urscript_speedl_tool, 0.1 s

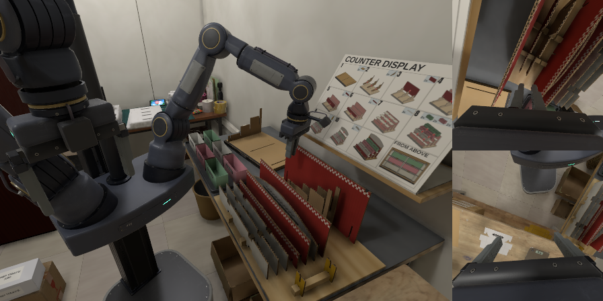R -215 207 287, 0 100 0, 67 0 74, 110. L 209 393 697, -5 100 6, -72 0 -69, 15. Base. Camera 585, -2 47 88, 100 4 0

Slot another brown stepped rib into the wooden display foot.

speedl(in_tool([0.000, 0.000, 0.000, 0.00, 0.00, 0.00]), a=5) # right
rq_move(0) # right
speedl(in_tool([0.228, 0.089, 0.008, 0.05, 0.15, 0.74]), a=5) # left
rq_move(220) # left
set_base([0.000, 0.000, 0.00])
